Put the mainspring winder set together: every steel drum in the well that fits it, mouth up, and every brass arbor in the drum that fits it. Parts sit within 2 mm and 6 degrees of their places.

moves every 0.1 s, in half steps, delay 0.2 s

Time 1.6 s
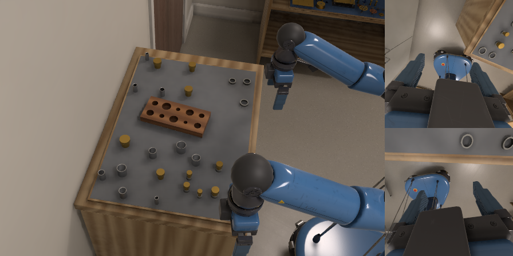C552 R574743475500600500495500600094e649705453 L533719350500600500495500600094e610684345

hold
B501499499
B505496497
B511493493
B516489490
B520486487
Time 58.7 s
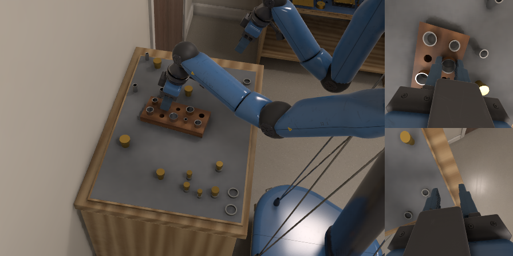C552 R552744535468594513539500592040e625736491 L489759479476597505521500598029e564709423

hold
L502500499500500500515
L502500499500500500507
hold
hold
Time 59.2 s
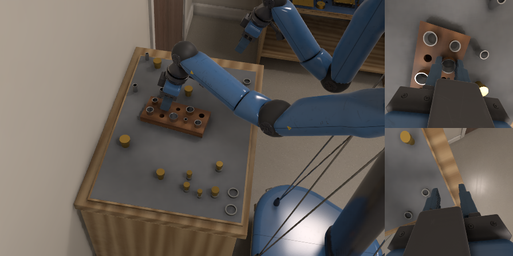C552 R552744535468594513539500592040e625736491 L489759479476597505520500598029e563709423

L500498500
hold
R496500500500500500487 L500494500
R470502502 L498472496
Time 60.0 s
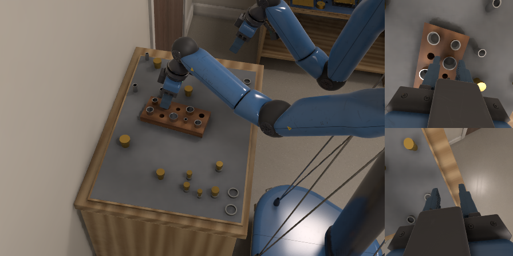C552 R546745536469594513539500592038e620735494 L489753477476597505521500598036e563709423

R391506505499504498500 L484490394500498504500
R392506506499504498500 L484492394
R392506506499502498500 L483492397499498503500
R391508509499502498500 L483492397500498504500
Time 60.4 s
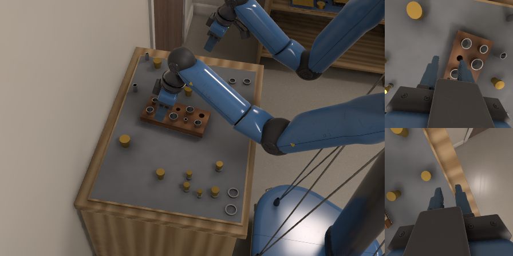C552 R522747537472595513542500591027e602730500 L485748457474596506519500598041e565716412

R391508509498504496500 L483494397500498504500
R390506507 L482494395500496504500
R392506506499504498500 L483492397500496504500
R398510505 L485492401500498504500
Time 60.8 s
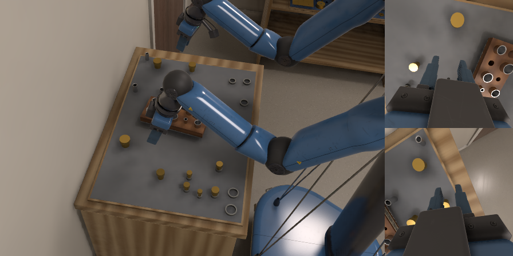C552 R498749539476596512544500590027e582721505 L481747434471595506518500598041e567721401

R406512508497502499500 L485492405
R427520507497502499500 L487494415499498503500
R451528504500502500500 L489494432500498504500
R477522503500502500500 L494496461
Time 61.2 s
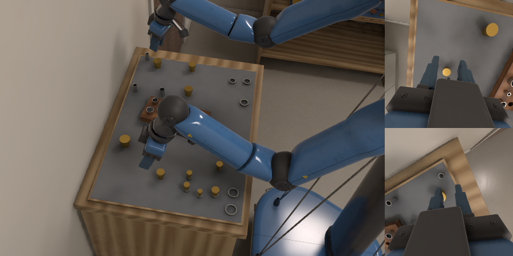C552 R473752541478597511546500589027e561700510 L477745410468594506517500599041e567723390

hold
hold
hold
hold
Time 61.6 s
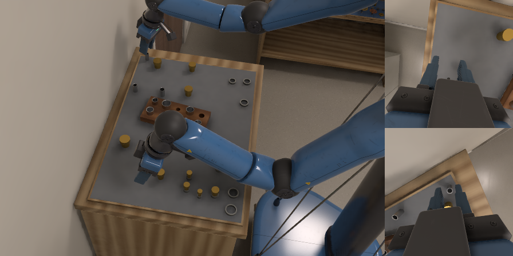C552 R469756541479597511547500588027e557695510 L476745403466594506516500599041e567724388

hold
R501514497501500502500
R501528497
R502532499
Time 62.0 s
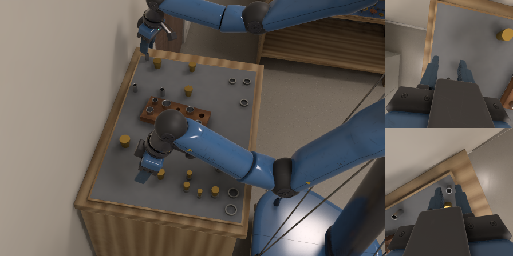C552 R469756541479597511547500588027e558695510 L476745403466594505516500599041e567723388

R501522502
R500512500
R500504500
hold
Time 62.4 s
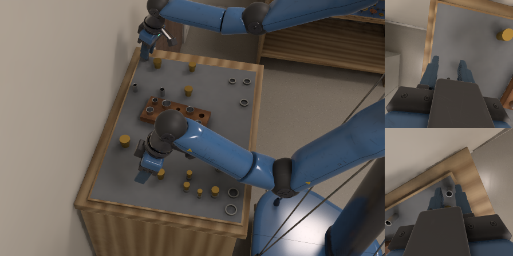C552 R469762541478597511547500588027e558696510 L476744403466594505516500599041e567723388

R502498499500500500481
hold
hold
R500500500
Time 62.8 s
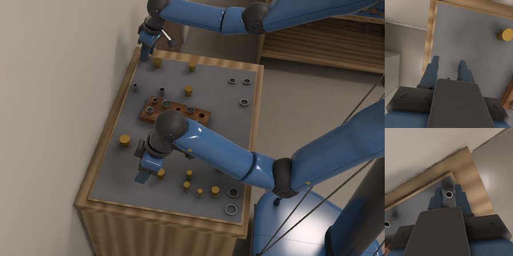C552 R469762541478597511547500588027e558696510 L476745403466594505516500599041e567723388

hold
hold
R500496500
R502478499
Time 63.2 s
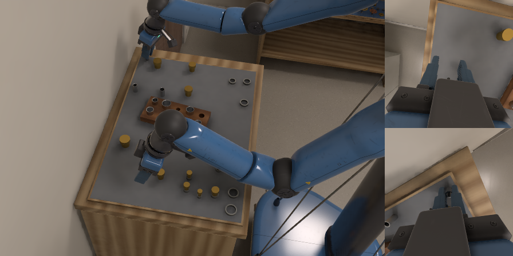C552 R469762541478597512547500588013e558696510 L476744403466594505516500599041e567723388

R504456494
R512444474
R523444451501498502500
R535460430502498504500
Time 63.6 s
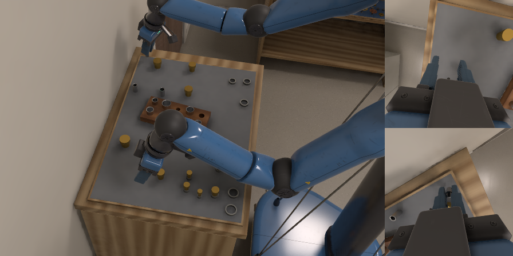C552 R470754539478597511547500588013e560699509 L476745403466594505516500599041e567723388

R540480414502498504500
R544494407502498504500
R544498407502498504500
R544500407501496502500
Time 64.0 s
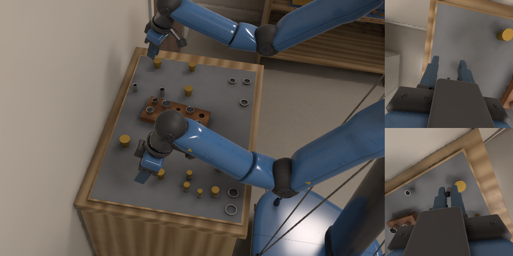C552 R478748521474596513545500589013e569712499 L476745403466594505516500599041e567723388

R544502407501496502500
R543502406502498504500
R543502406502498504500
R544502407502498504500
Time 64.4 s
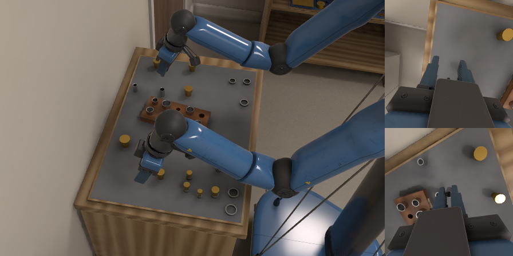C552 R486748504472595513544500590013e577719492 L476745403466594505516500599041e567723388

R542502413502498504500
R535508422502496504500
R529516437
R520524459501498502500
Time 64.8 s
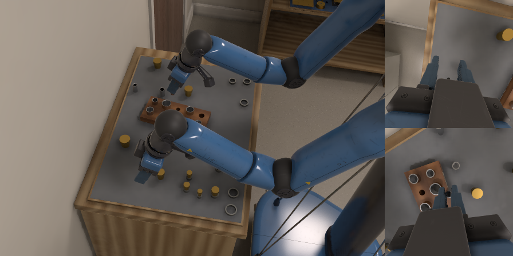C552 R495749484468594515542500591013e586725484 L476744403466594505516500599041e567723388

R512528479502498504500
R505518491
R501506497
hold
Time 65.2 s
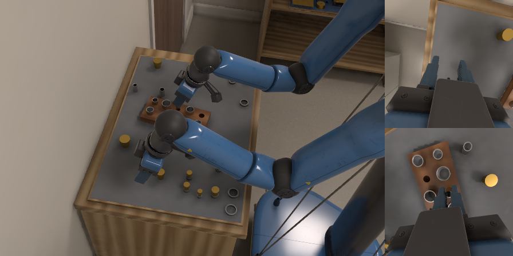C552 R499754476467593515541499591013e592727480 L476745403466594505516500599041e567723388

hold
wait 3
R502504499
R501508497
R503508496
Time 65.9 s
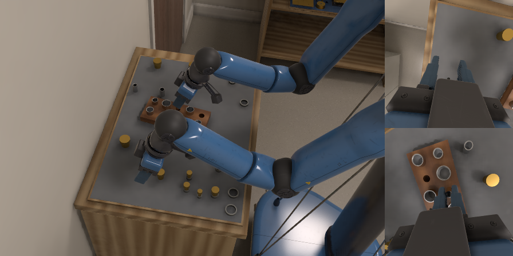C552 R499755476466593515541500591013e593728480 L476745403466594505516500599041e567723388

R504506498
R501504502497500495500
R499504503496498491500
R498506501496488491500
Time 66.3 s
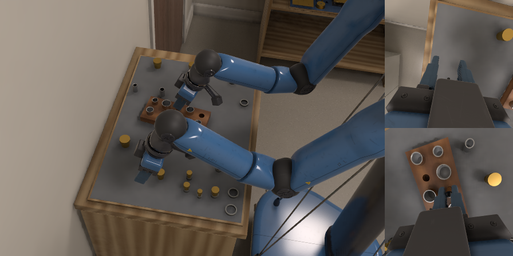C552 R499756475466593515541500591013e593728480 L476744403466594505516500599041e567723388

R497508499496478491500
R500512500497474488500
R500512500497476488500
R500508500496484493500
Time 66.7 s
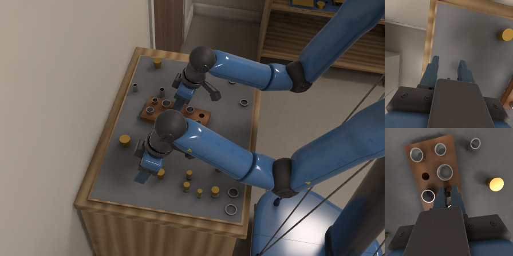C552 R499758475473596508528500596013e590726482 L476745403466594505516500599041e567724388

R500502500499494498500
hold
hold
hold
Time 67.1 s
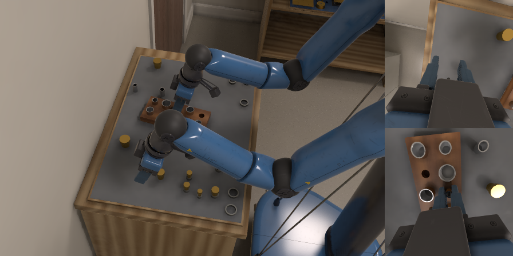C552 R499759475476597505521500598013e589726482 L476745403466594505516500599041e567723388

R500500500500500500515
R500500500500500500506
hold
hold
hold
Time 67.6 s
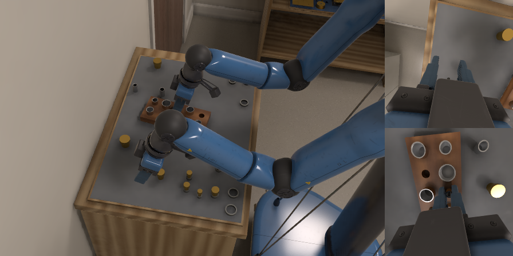C552 R499759475476597505521500598020e589726482 L476745403466594505516500599041e567723388

hold
R500496500
R498474501
R490454507
R465460524500506500500
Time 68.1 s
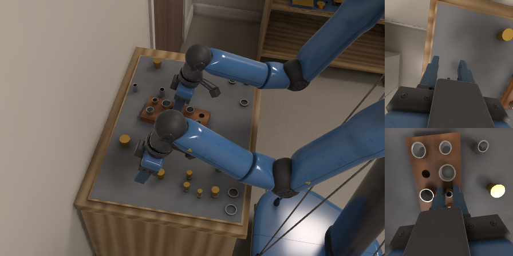C552 R499758475476597505521500598019e589726482 L476745403466594505516500599041e567723388

R438476542500512500510
R424490553500514500500
R418496556500514500500
R419498558500516500500
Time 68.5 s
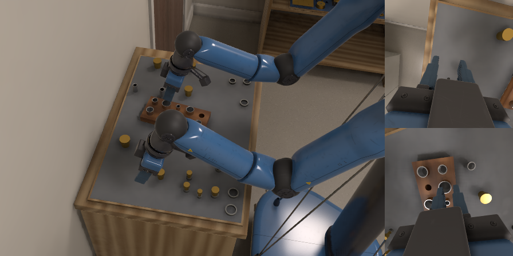C552 R489751482476597506526500596019e580721483 L476744403466594505516500599041e567723388

R423498556500516500500
R424502550501516502500 L502498499
R431508545501516502500
R450518534501514502500
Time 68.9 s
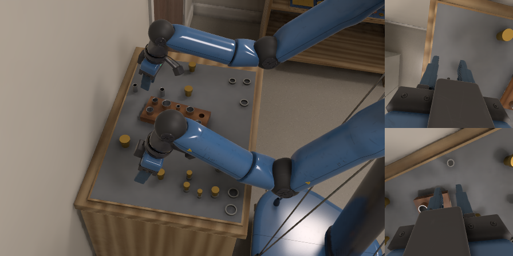C552 R469751496478597509539500592029e562705489 L476744403466594505516500599041e567724388

R469524522501512502500
R485516510
hold
R502500499
